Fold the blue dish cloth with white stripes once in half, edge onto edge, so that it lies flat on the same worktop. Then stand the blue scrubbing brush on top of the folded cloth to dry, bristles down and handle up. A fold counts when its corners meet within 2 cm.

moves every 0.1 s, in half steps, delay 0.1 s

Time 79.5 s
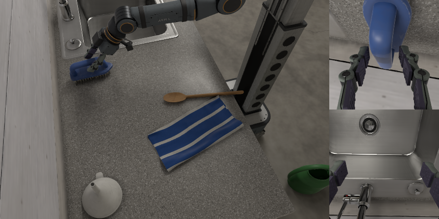C557 R440650499500600500527500404106e517609521 L430670413434575496528519406047e548614428

L504498500500500500460
L503498502500500500460
L503496502502500501460
hold
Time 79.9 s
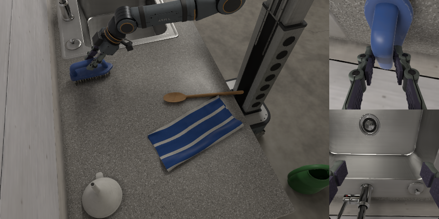C557 R440650499500600500527500404106e517609521 L430670413434575496528519406026e548614428

hold
L504496500
L506488499
L508476498
L510460495
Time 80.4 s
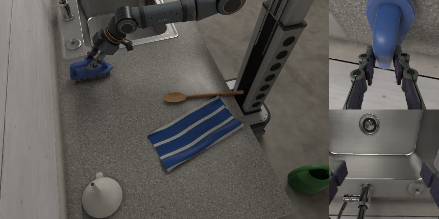C557 R440650499500600500527500404106e517609521 L430670413434575496528520406026e548615428

L513448494
L513448494
L513454494
L509468496
